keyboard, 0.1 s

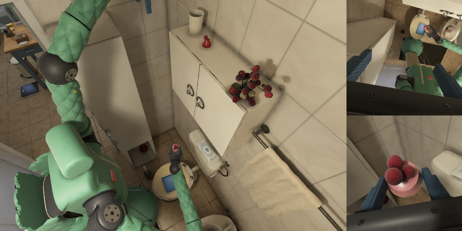R -29 1353 578, 0 42 91, 100 0 0, 62. L -143 383 832, 0 100 0, 47 0 -88, 110. Camera 1990, -3 83 55, 100 4 0

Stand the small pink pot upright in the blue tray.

R> a2 f24 s6 k1 x10
